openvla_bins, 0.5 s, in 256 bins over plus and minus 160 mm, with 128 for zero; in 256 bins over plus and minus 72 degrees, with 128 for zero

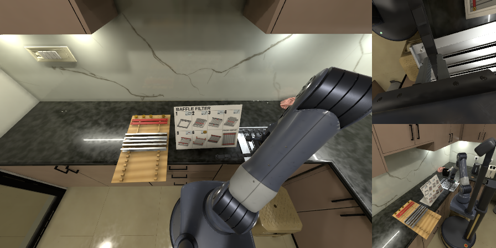R 401 175 729, 0 62 78, -4 -78 62, 15. Base. Head 0 52. Camera 787, 0 -62 -78

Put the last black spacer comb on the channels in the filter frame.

226 140 134 128 128 129 0 128 128 128 128 128
